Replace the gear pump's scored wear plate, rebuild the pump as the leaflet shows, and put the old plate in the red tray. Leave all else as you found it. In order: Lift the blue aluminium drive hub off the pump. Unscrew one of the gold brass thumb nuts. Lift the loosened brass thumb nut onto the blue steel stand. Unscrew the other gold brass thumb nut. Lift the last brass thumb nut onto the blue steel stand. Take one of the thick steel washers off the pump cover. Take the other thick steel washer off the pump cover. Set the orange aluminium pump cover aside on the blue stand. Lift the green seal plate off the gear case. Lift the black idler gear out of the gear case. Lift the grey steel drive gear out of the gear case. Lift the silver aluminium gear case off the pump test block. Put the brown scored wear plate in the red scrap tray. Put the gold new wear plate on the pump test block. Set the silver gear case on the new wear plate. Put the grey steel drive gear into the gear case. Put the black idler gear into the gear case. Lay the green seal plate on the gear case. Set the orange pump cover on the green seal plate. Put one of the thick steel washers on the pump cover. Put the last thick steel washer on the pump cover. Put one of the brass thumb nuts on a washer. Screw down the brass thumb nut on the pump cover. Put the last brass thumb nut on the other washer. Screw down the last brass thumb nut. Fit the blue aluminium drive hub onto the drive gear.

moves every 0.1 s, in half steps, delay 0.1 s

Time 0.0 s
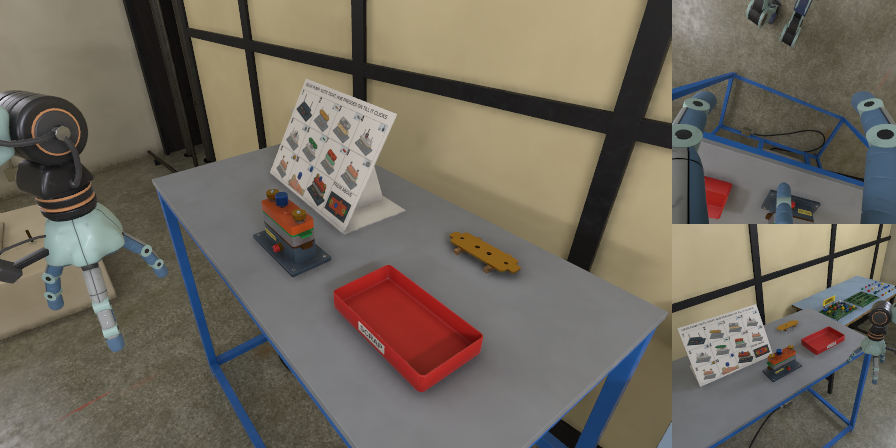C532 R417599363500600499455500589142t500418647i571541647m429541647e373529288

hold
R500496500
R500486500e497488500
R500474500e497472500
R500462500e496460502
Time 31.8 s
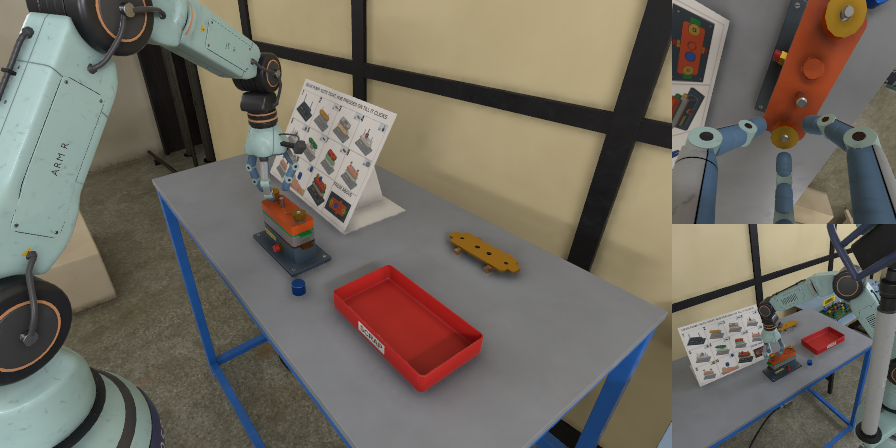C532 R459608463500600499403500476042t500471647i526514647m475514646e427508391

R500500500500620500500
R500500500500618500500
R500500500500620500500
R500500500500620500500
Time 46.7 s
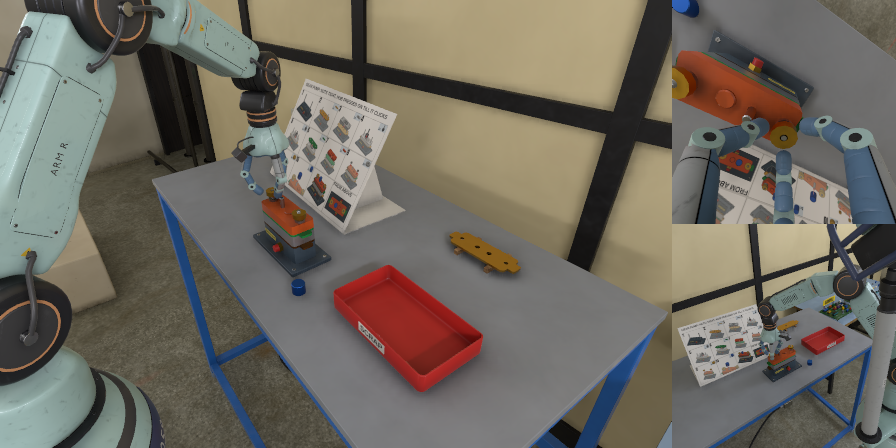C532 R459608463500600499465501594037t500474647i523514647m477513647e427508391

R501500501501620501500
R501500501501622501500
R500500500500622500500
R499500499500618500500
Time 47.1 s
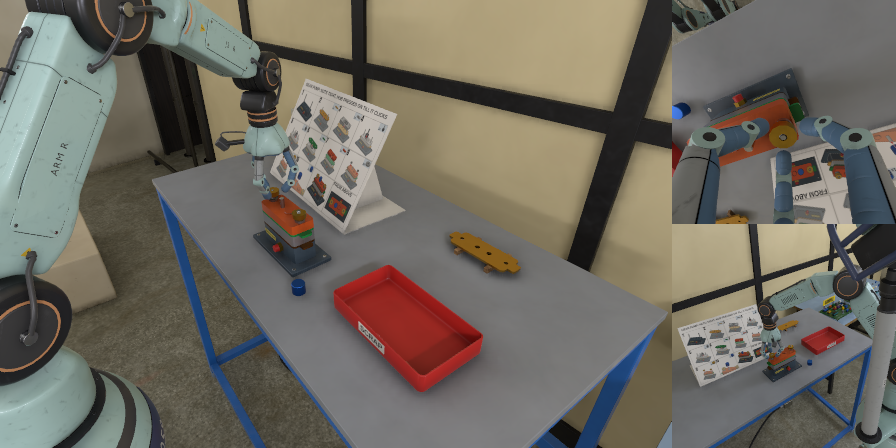C532 R459608463500600500542500591037t500474647i523514647m477513647e427508391

R500500500500618500500
R501500499500620500500
R500500500500622500500
R500500500501618501500
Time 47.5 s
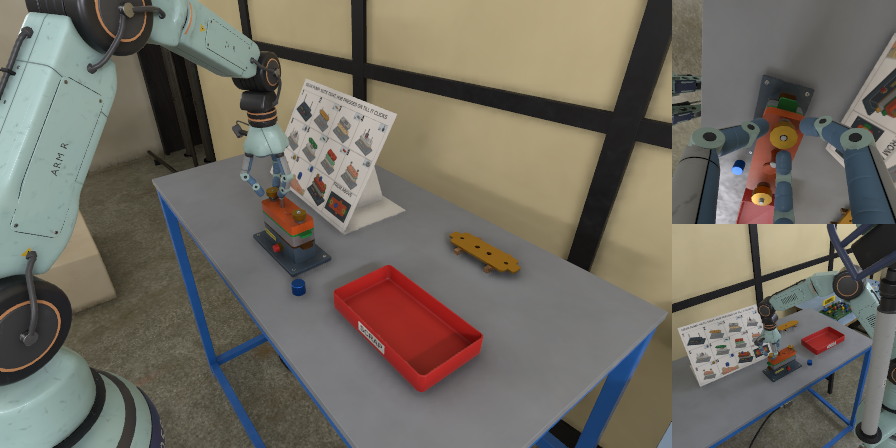C532 R459608463500600499599500512037t500474647i523514647m477513647e427508392

R500500500501618501500
R500500500500620500500
R500500500500620500500
R500500500500622500500
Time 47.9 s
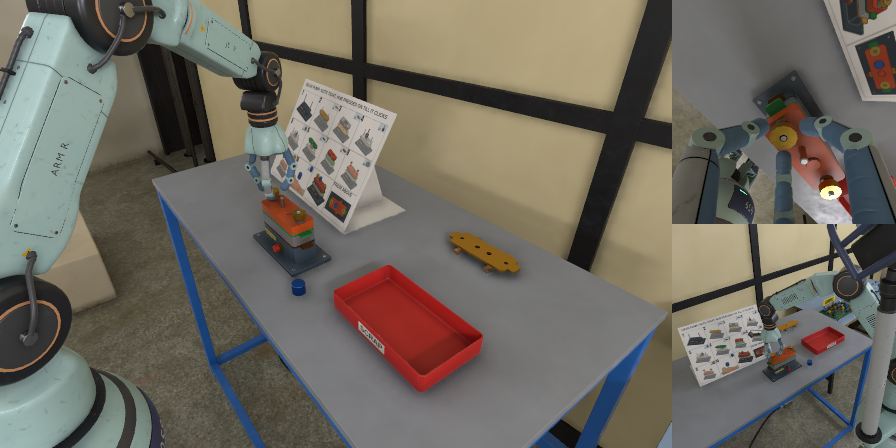C532 R459608463500600500572500431037t500474647i523514647m477513647e427508391

R500502500500620500500
R500502500500620500500
R500504500500612500500t500506500i494496500m506497500
R500502500500570500500t500503500i498498499m502499499
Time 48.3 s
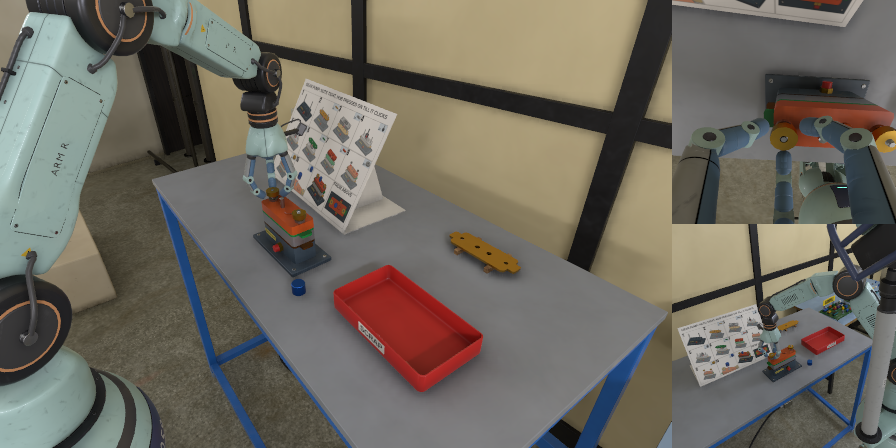C532 R459609463500600500493500400035t500475647i522513647m478513647e427508391

Rt500505498i493496497m507496497
Rt500505500i495497500m505497500
R500500500500500500500t500504501i497498501m503499501
Rt500499500i499500500m501500500
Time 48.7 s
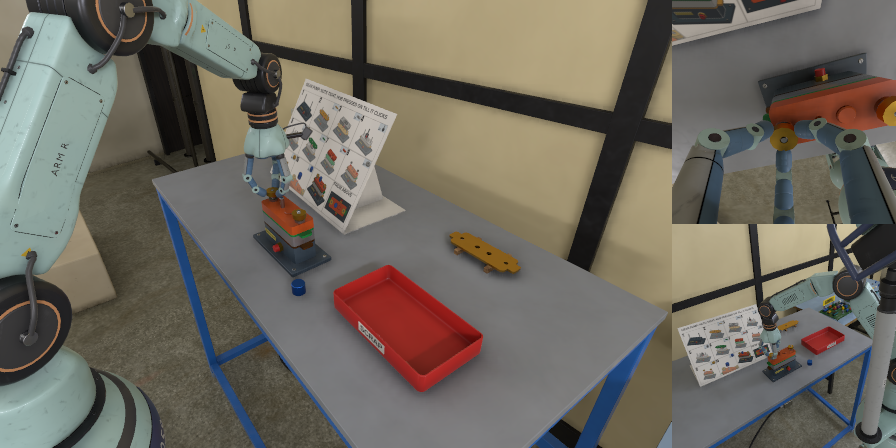C532 R459609463500600500482500402025t500480647i518510647m482511647e427508391

Rt500503497i494497496m506497496
Rt500508495i489494493m511493493
Rt500509496i488494494m512493494
hold
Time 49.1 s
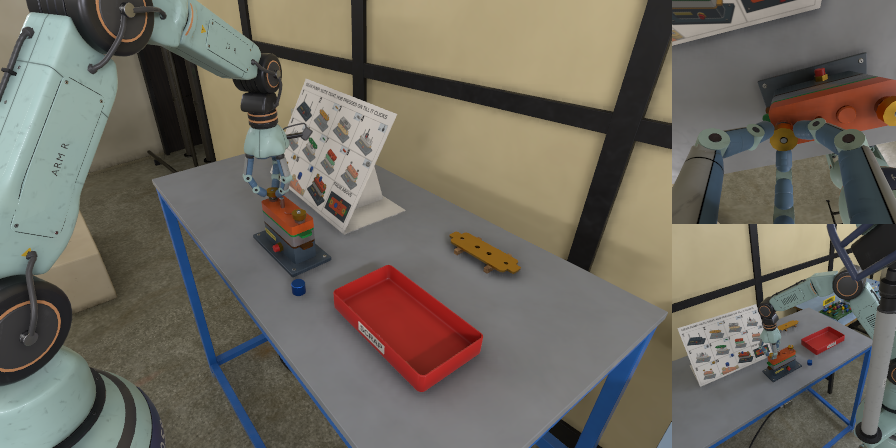C532 R459609463500600500482500402023t500480645i517509645m482510645e428509391

hold
R499498501500450500500
R499498501500400500500
R500498500500382500500
R500498500501380499500
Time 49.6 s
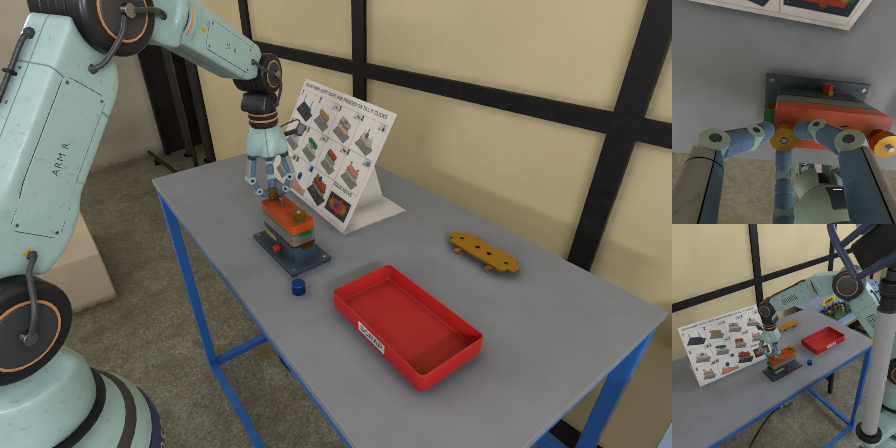C532 R459609463499600499539500408023t500480645i517510645m482510646e428509392

R500498500501380499500
R499498499500380500500
R500498500499378499500
R500498500499378499500
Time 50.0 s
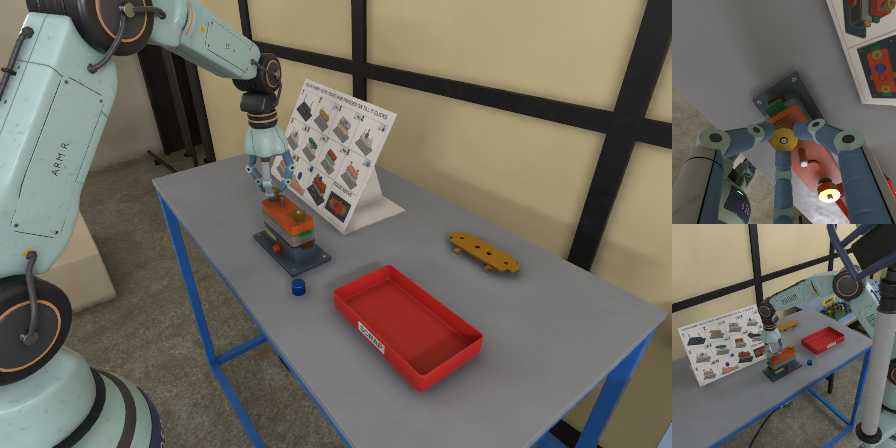C532 R459609463500600500593500462023t500480645i517510645m482509646e427508391

R501498499500380500500
R501500499500382500500
R501498499500382500500
R501498499500380500500
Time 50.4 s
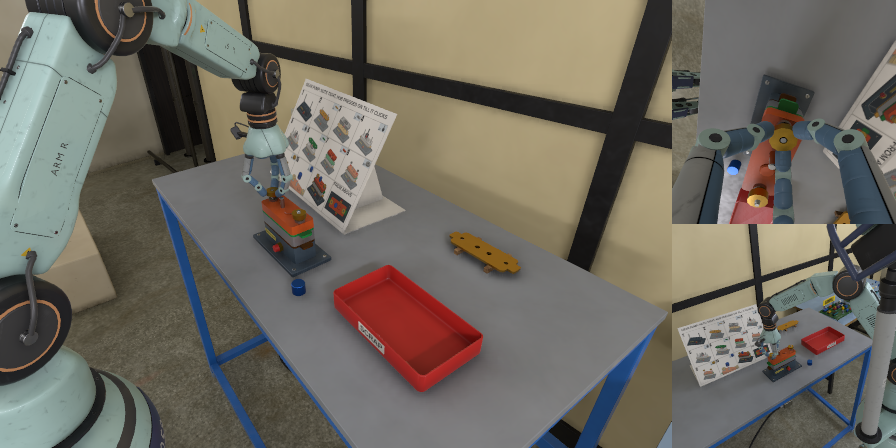C532 R459609463500600500588500548023t500480645i517509645m482509646e427508392

R501500499500380500500
R500500500499380499500
R501500501499380499500
R501500501500380500500
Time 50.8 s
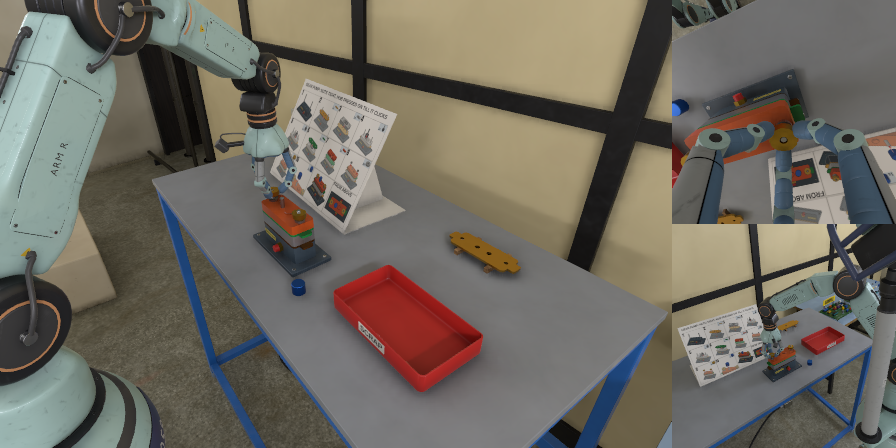C532 R459609463500600499506501600023t500480645i517509645m483510646e427508392

R501500499500380500500
R500500500500380500500
R501498501499380499500
R501498501499380499500
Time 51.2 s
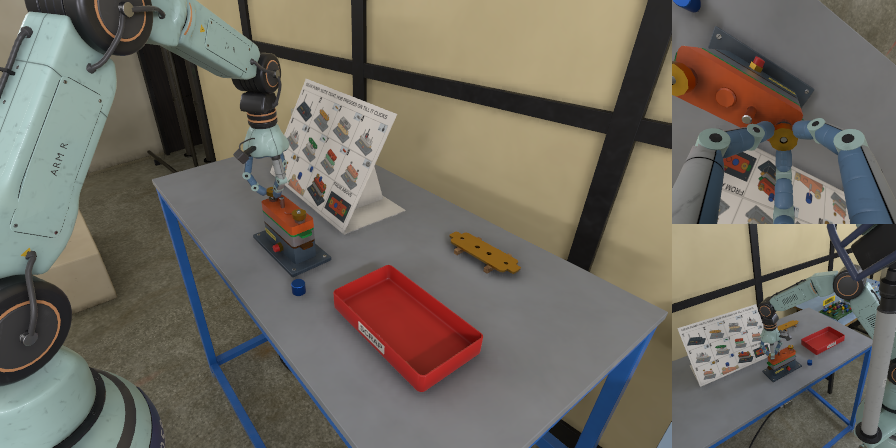C532 R459609463500600500433500574023t500480645i517509645m483510646e427508391

R501500501500380500500
R501500501500380500500
R500500500500382500500
R500500500500382500500
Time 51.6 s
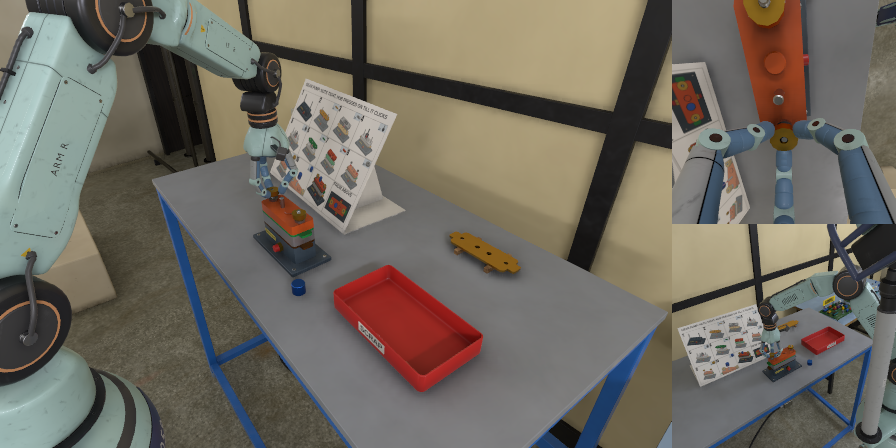C532 R459609463500600499401500484023t500480645i517509645m483510646e427508391

R500500500500378500500
R500498500500388500500
R499496501501430499500
R500496500501476499500
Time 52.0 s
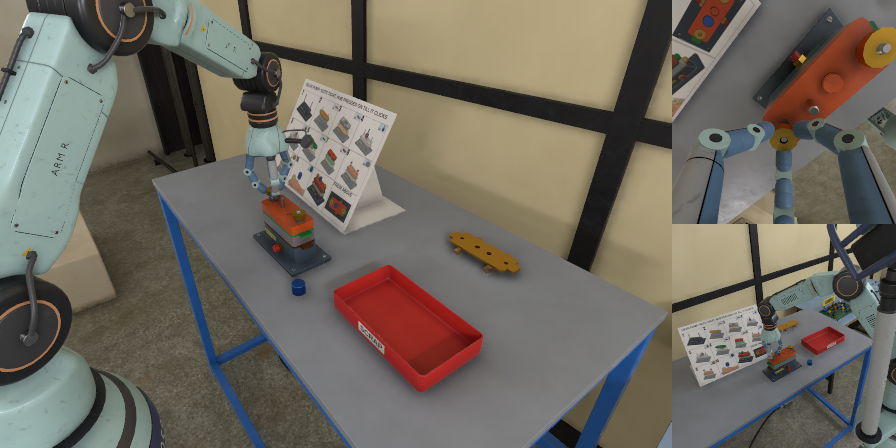C532 R459608463500600500439500421023t500480645i517509645m483510646e427508391

R500498500500496500500
hold
hold
hold
R500492500
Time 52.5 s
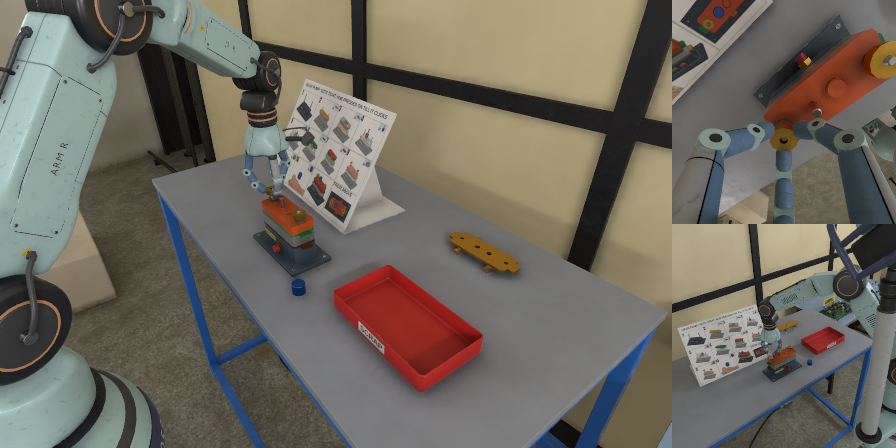C532 R459608463500600500440500420023t500480645i517509645m483510646e427508391

R500484500
R500480500t500507497i489496495m511493494
R500482500
R500488500
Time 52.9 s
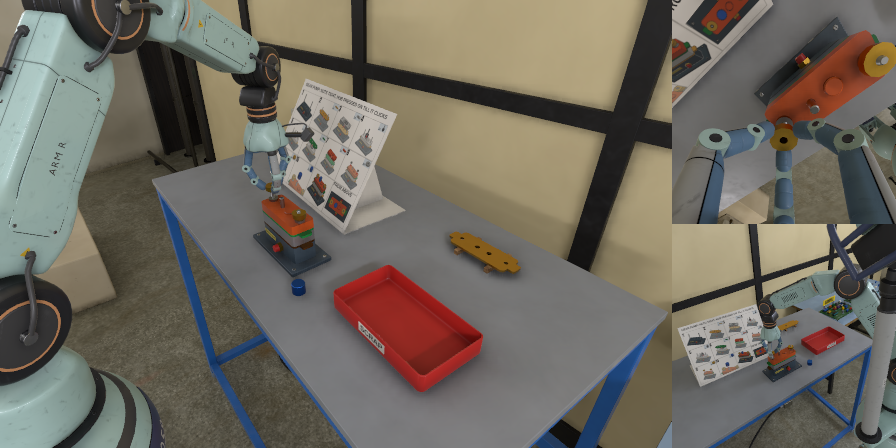C532 R459605463500600500440500420023t500480645i517509645m482510646e427507390

hold
hold
hold
R499492501500504500500
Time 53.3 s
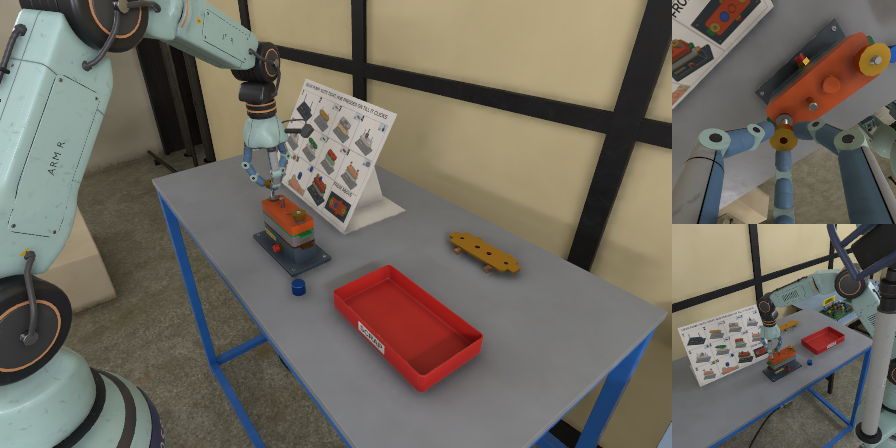C532 R459604463500600500440500420023t500480645i517510645m482509646e427507390

R496484504500512500500
R490488516500534500500
R484498526500558500500
R479508533500574500500
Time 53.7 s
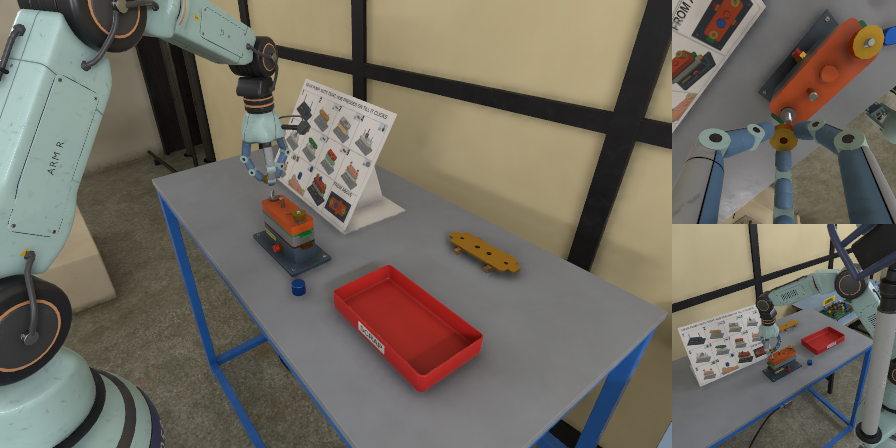C532 R457602466500600499422500437023t500480645i517510645m482509646e426508392

R478512537501582501500
R478520537501584501500
R480526536501584501500
R478528537501584501500
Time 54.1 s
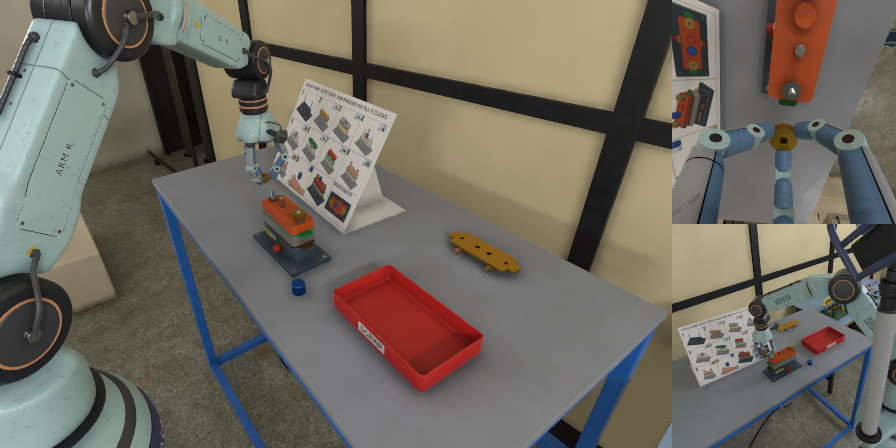C532 R453606474500600500400500494023t500480645i517510645m482509646e425512398

R478528537500584500500m513494493
R477528536500584500500
R477528536500584500500
R480528536503584500500
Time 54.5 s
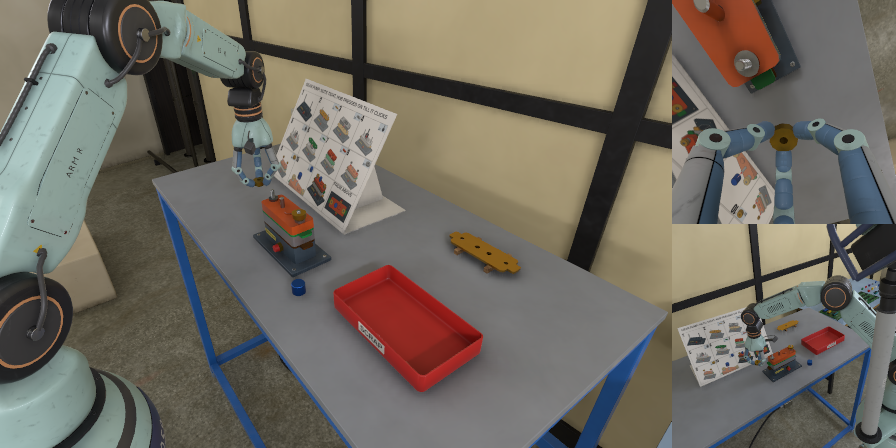C532 R448611481500600500412500547023t500480645i517510645m482510645e424517403

R480528536503584500500
R478528534500584500500
R477528536500584500500
R477528539501584501500
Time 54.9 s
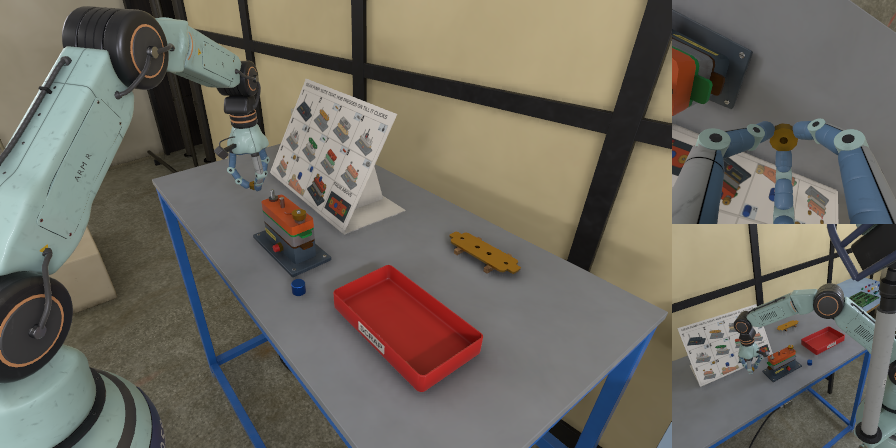C532 R444618489501600500456501590023t500480645i517510645m483510645e423523409

R478528537501584501500
R480528536500584500500
R477528536500584500500
R477528536501584501500
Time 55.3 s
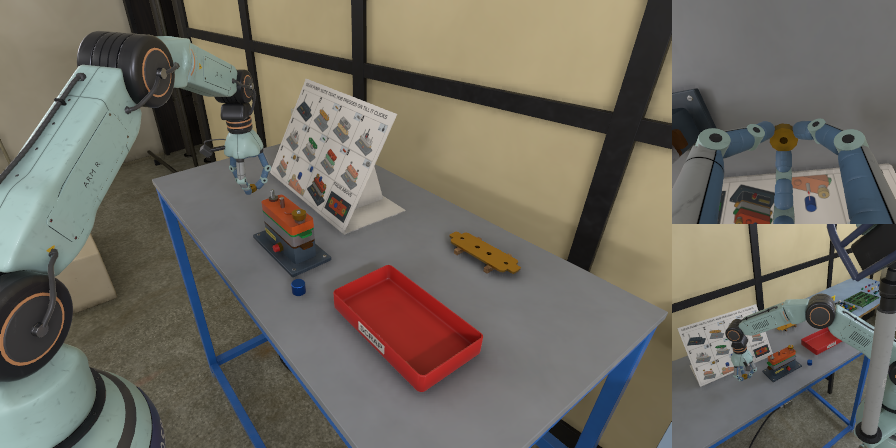C532 R439624497501600499518501598023t500480645i517510645m483510645e421532416

R478528534501584501500
R481528534500582500500
R482528530501572499500
R488534521501550499500
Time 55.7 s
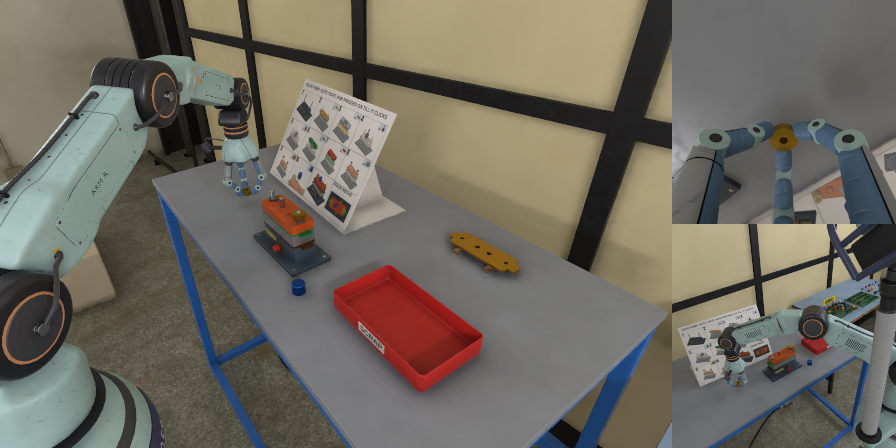C532 R434630504500600498571501570023t500480645i517510645m483510645e419542422

R493536513501526501500
R497530506501510501500
R499520501t500505498i492496496m509495496
Rt500502500i497499499m503498499
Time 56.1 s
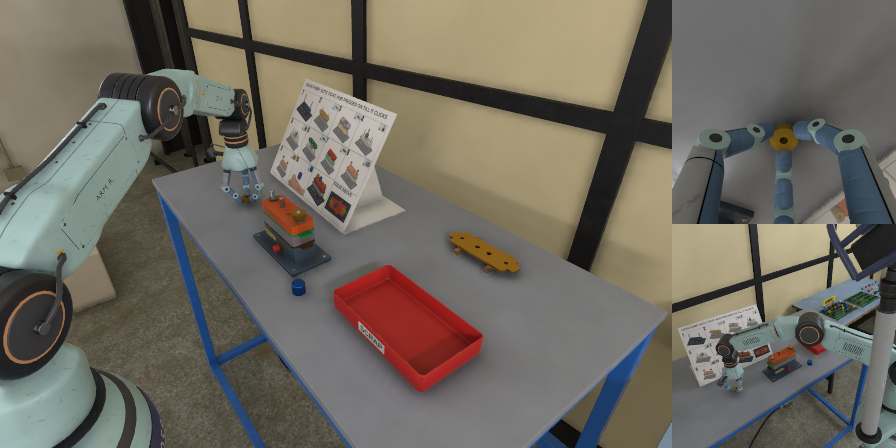C532 R433637507500600499583501556023t500480645i517510645m482510645e418548425

R500502500500500500500t500499500i501501500m499501500
Rt500497500i503502500m497502500
Rt500495500i504503500m496502500
Rt500492500i507504500m493504500
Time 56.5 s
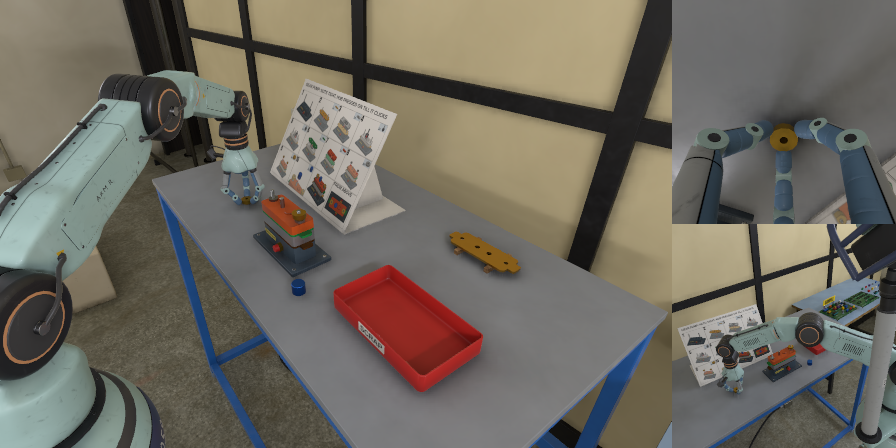C532 R433637507500600499583501556028t500478646i519511646m480511646e418549426

Ri506504501m495503501
hold
Rt500498501
Rm499501500
Ri501500500
hold
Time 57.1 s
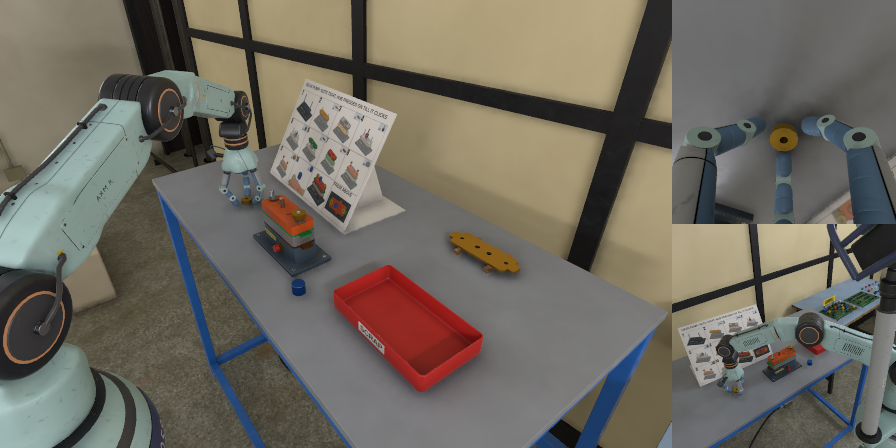C532 R433637507500600499583501556044t500470647i526515646m474515646e418548426

hold
R500490500
R500474497t500504500i497498500m503498500
R503456494500502500500t500506498i493496498m506496498
R508442486500510500500t500503500i497499500m503499500
R523440464500532500500t500507498i492495497m508496497
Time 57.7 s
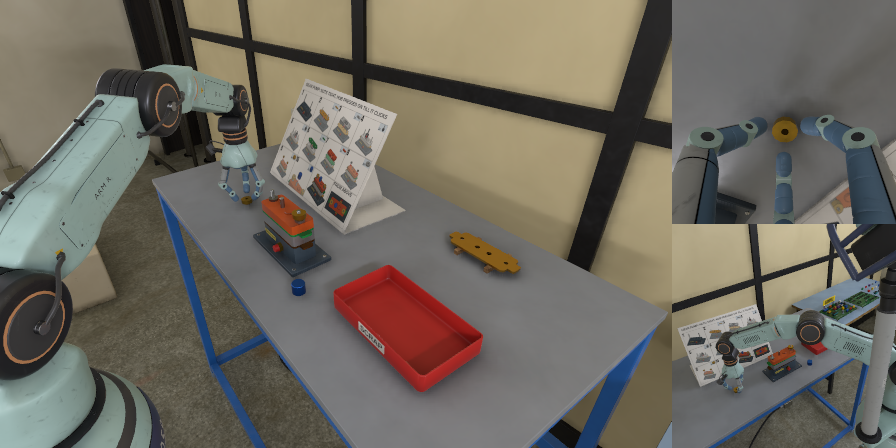C532 R433631506500600499584500555035t500474646i522513646m477513645e418543423

R536442443500552500500t500499501i501501501m499501501
R544444431500564500500i502501501
R547444425500566500500
R548446424499566501500
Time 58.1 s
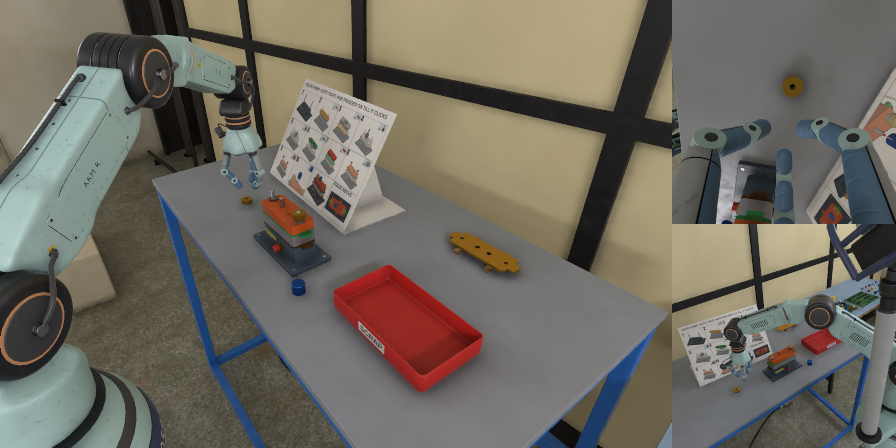C532 R441618494500600500598500518034t500474647i522512646m478513646e422526412

R547446425499566501500
R547446425497566500500
R547448425497566500500
R549464423500570500500
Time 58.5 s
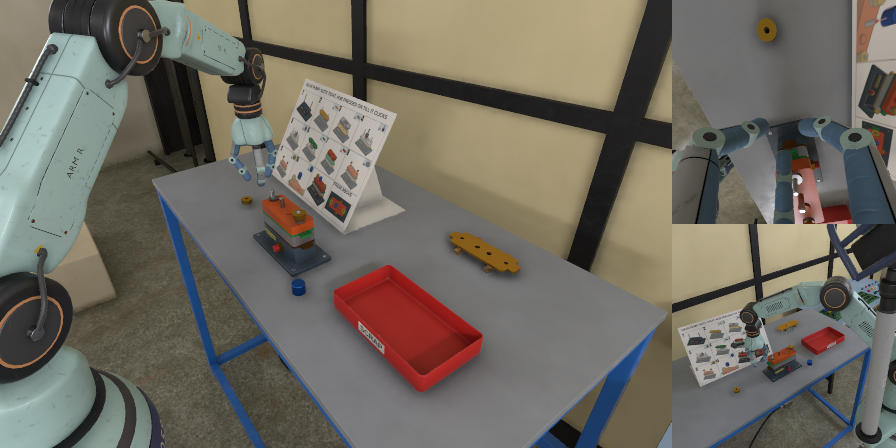C532 R451606477500600500595500469036t500474647i523513646m477513646e425513398

R553482418500574500500
R555492414499576501500
R555494414497578500500
R555494414499578499500
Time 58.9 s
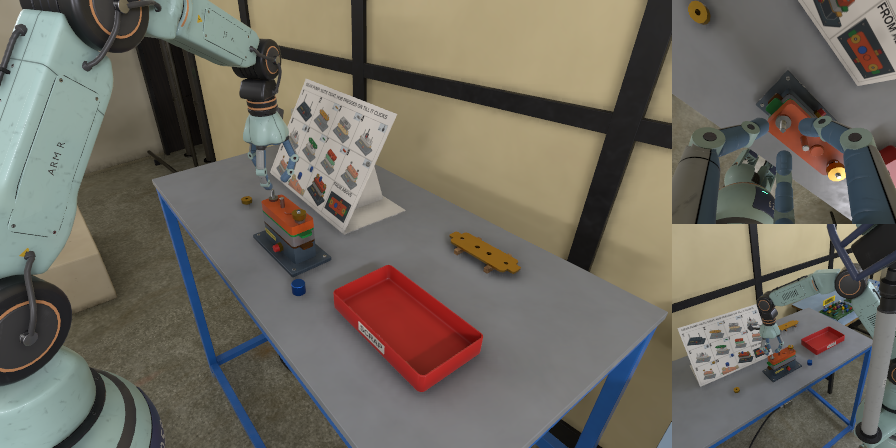C532 R463602459499600500564501423036t500474647i523513646m477513646e428505386

R552496417499574499500
R545502427500568500500
R534510444499556501500
R523524467497532500500
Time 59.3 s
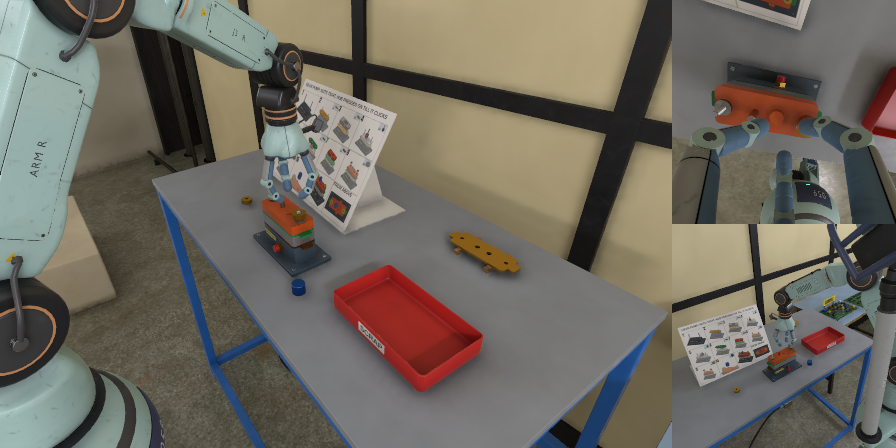C532 R473602443500600501516501401036t500474647i523513646m477513646e430501377

R512536484
R503536494
R501528499
R500516500
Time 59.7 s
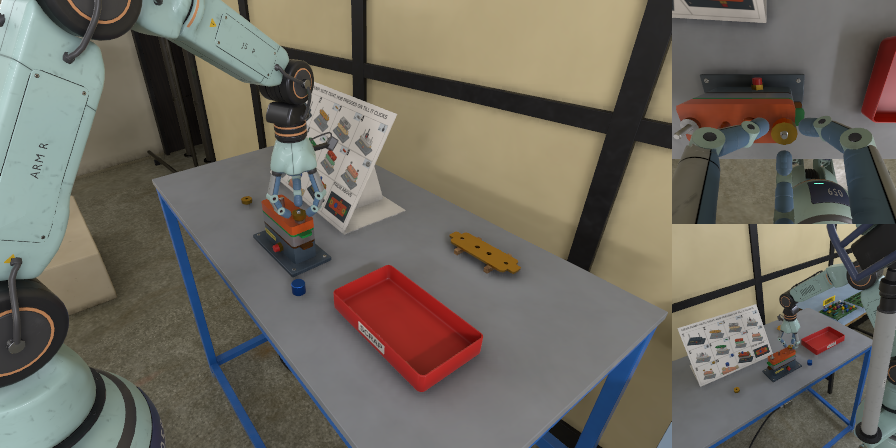C532 R475609439499600499507499400036t500474647i523513646m477513646e432503379

Rt500506500i495497500m504497500
Rt500505500i497498500m503498500
Rt500507498i492495497m508495497
Rt500505500i496498500m503498500
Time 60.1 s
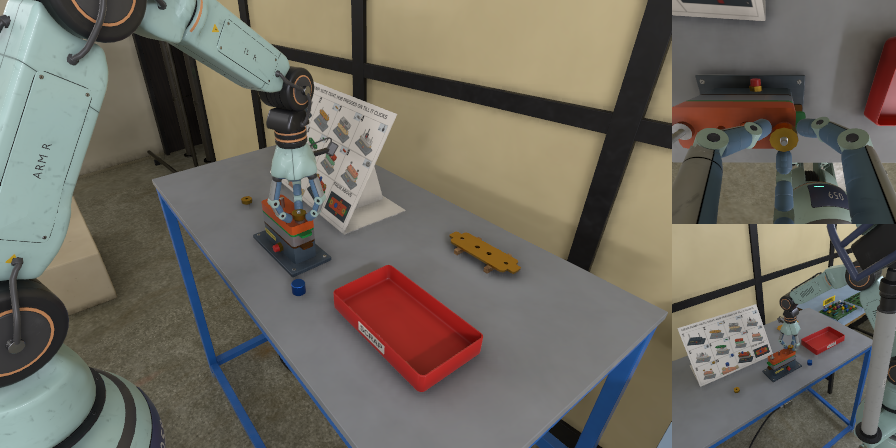C532 R475610439500600499507499400030t500478647i520511647m479512646e432503379

Rt500501500i499500501m503498501
Rt500506497i492496497m507496497
Rt500514493i482489490m518490490
Rt500518491i478487486m521488487
Rt500514494i483490490m516491491
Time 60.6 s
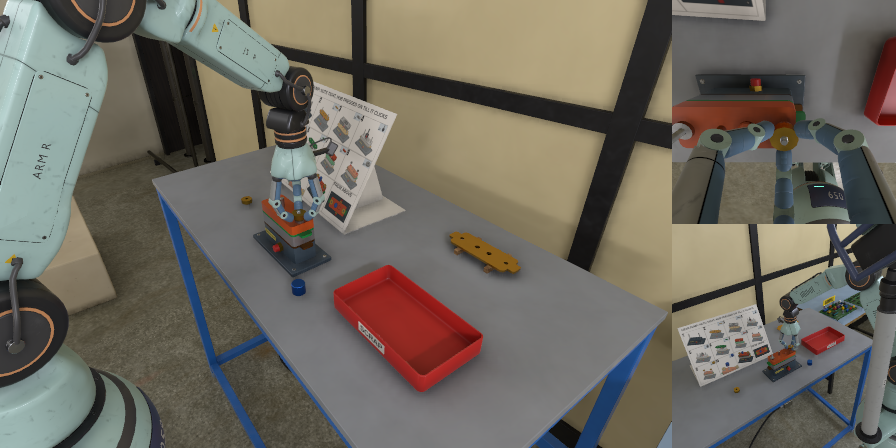C532 R475610439500600499507499400023t500481646i517510646m483510646e432503379

Rt500513494
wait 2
R500500500500452500500
R500500500500402500500
R500498500500382500500t500514493i483488489m518491490
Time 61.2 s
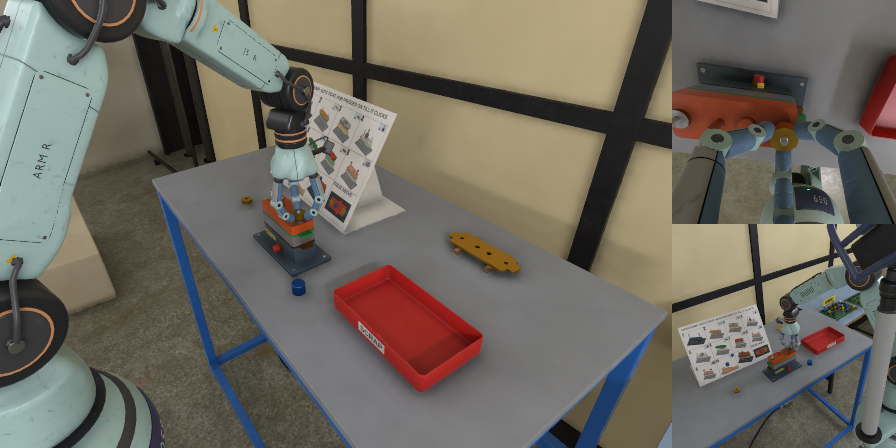C532 R475610439500600499542500409023t500481646i516511646m483509646e432503379

R500498500500382500500t500516492i481487487m520490488
R500500500500380500500t500518491i478485486m523488486
R500498500500378500500t500519490i477485484m524488484
R500498500500380500500m524488485
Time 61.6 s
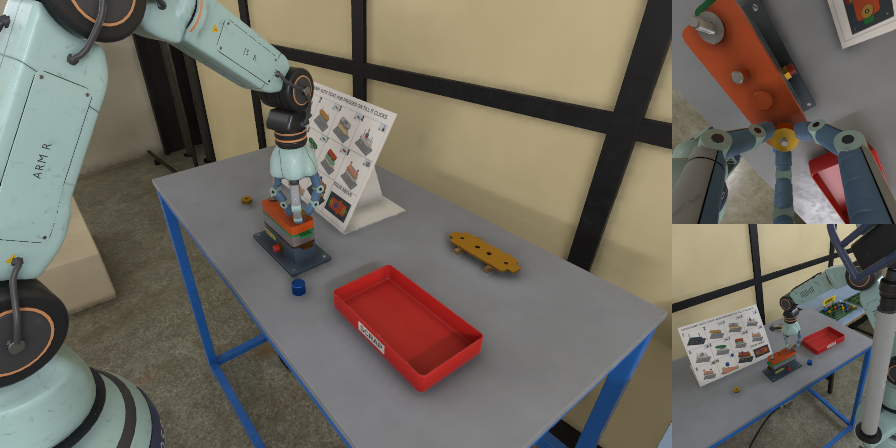C532 R475610439500600499597500475022t500481646i516510646m483509645e432503379

R500498500500380500500
R500498500500380500500
R500498500500380500500
R500498500499380499500
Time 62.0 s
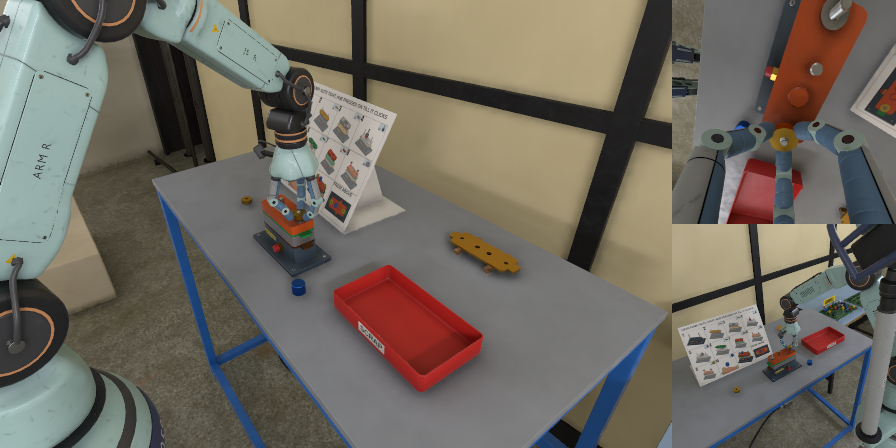C532 R475610439500600500586500551022t500481646i516510646m483510645e432503379

R499498501499380499500
R499498501500380500500i478484484
R500498500500380500500
R500498500500380500500
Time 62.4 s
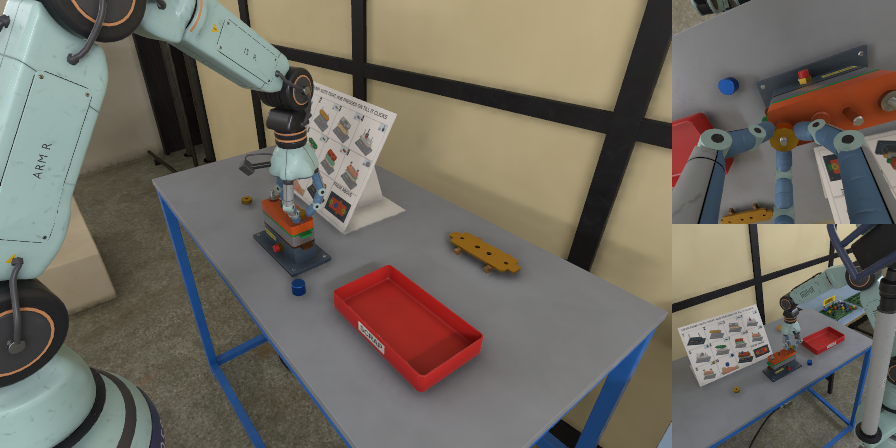C532 R475610439500600500503500600022t500481646i516510645m483510645e432503379

R500498500500380500500
R499498499500380500500
R499498499499380499500
R499498499499380499500
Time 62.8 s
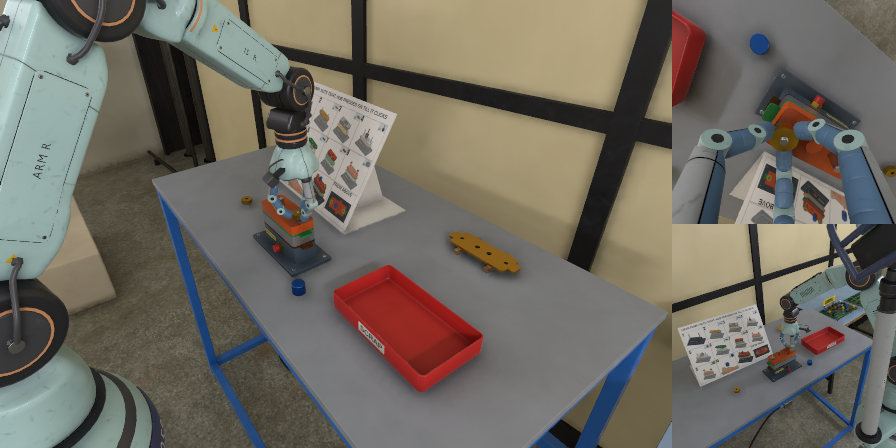C532 R475610439500600500424500565022t500481646i516510645m483510645e432503379

R500498500500380500500
R500498500500380500500
R500498500500380500500
R500498500500380500500
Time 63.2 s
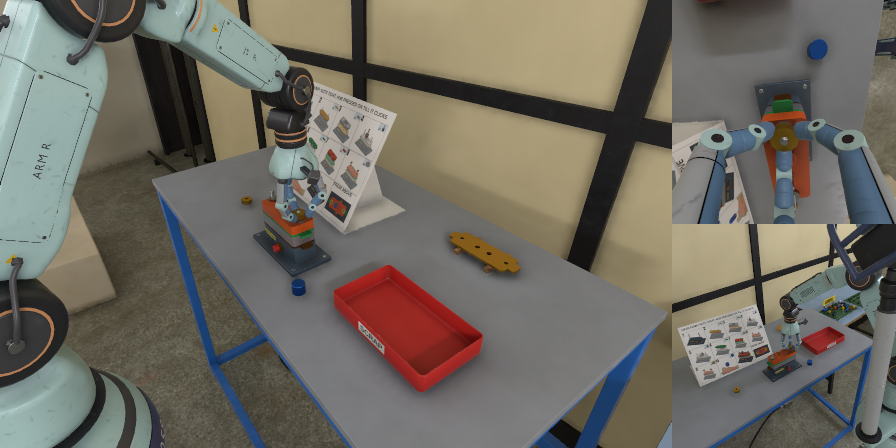C532 R475610439500600500402500482022t500481646i517510645m483510645e432503379

R501498499500388500500t500514493i483487489m518490489
R501498499500428500500t500505498i494495497m507497497
Rt500499500i501500500m499500500
Rt500497500i503501500m498502500
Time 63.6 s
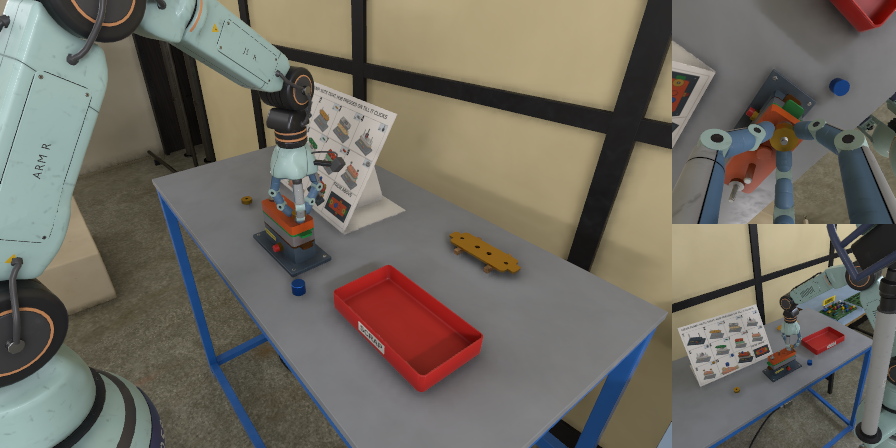C532 R475610439499600500425499434024t500480646i517511646m482510646e432503379

Rt500495500i504502500m496502500
R500500500t500494500i505503500m496503500
Rm496503500
Rm497502501
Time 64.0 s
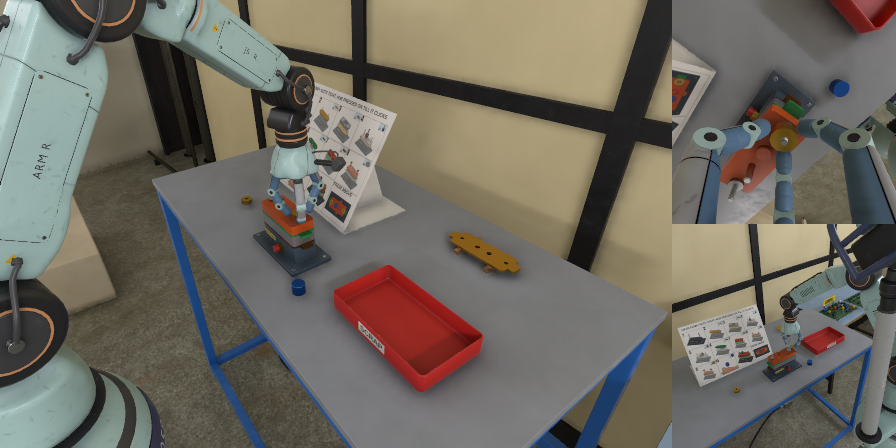C532 R475610439499600500425499434034t500475646i522513646m478513646e432503379

hold
Ri501500501
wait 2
R500500500500548500500
R500500500500598500500
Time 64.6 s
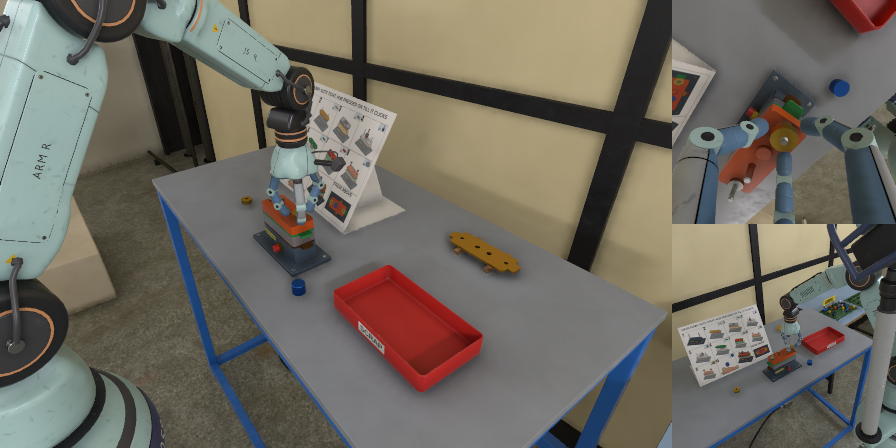C532 R475610439499600500416499445039t500473646i524514647m476514647e432503379

R500500500500618500500
R500500500500620500500
R500500500500620500500
R500500500500620500500
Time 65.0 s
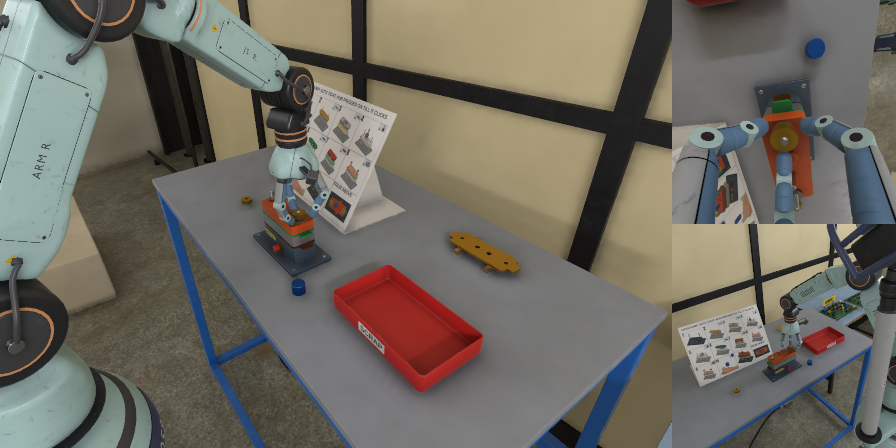C532 R475610439500600500405500530039t500473646i524514647m476514647e432503379

R500500500500620500500
R500500500500620500500
R500500500500620500500
R500500500501620501500
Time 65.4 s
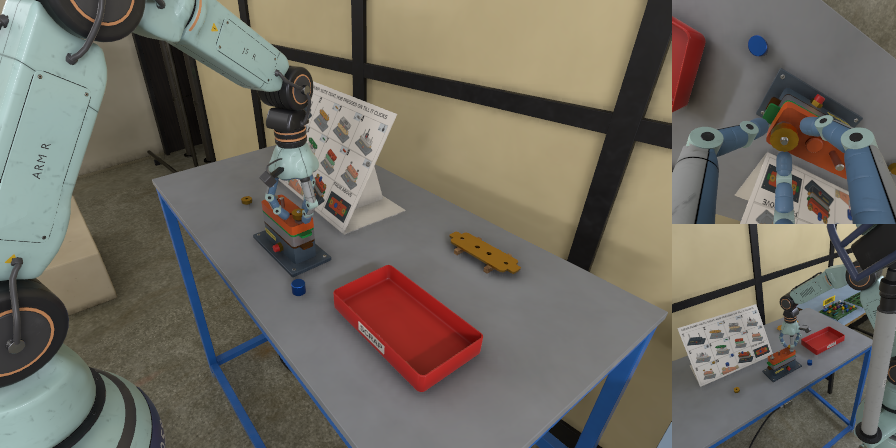C532 R475610439500600499464501593039t500473646i524514647m476514647e432503379

R500500500501620501500
R500500500500620500500
R500500500500620500500
R500500500500620500500
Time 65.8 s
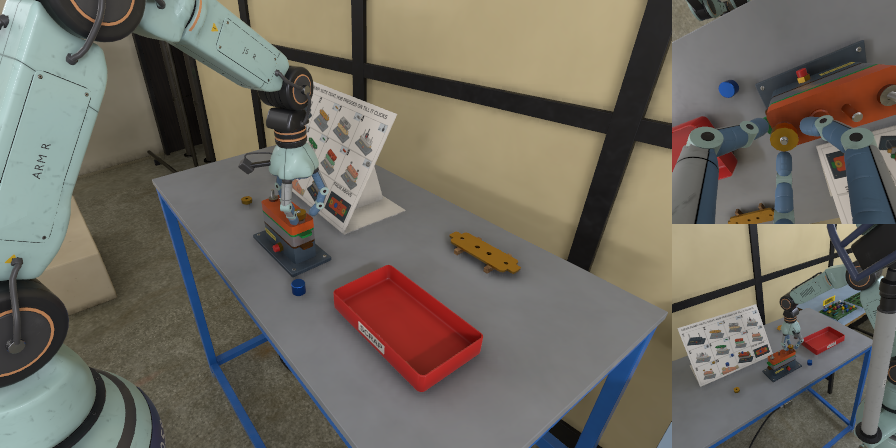C532 R475610439500600499550500586039t500473646i524514647m476514647e432503379

R500500500501620501500
R500500500501618501500
R500500500500620500500
R500500500500620500500
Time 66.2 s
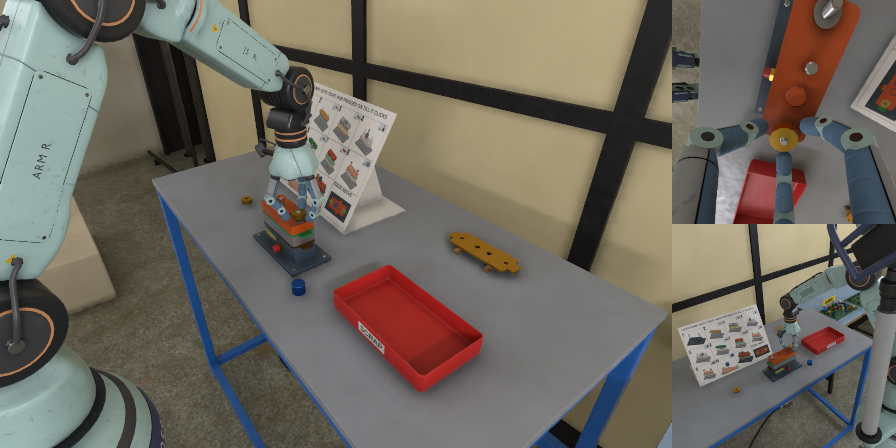C532 R475610439500600499599500515039t500473646i524514647m476514647e432503379

R500500500500620500500
R500500500500620500500
R500500500500620500500
R500500500501620499500
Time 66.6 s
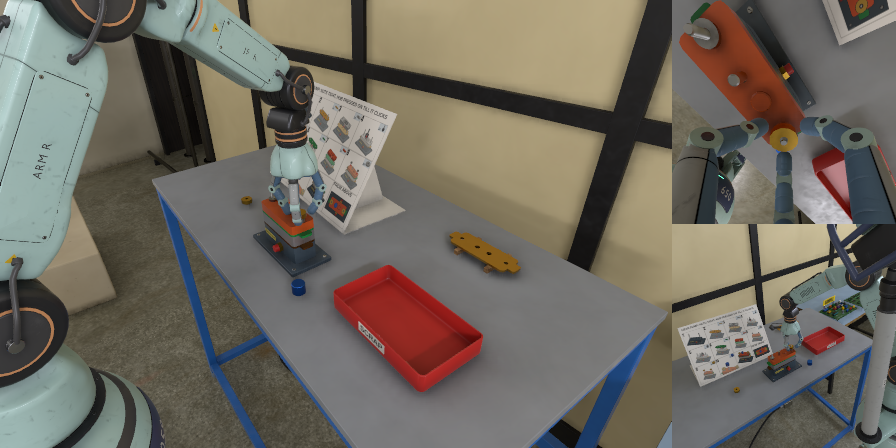C532 R475610439500600499573500432039t500473646i524514647m476514647e432503379

R500500500501622499500
R500500500500620500500
R500500500501618501500
R500500500500610500500t500505501i494497500m505497500
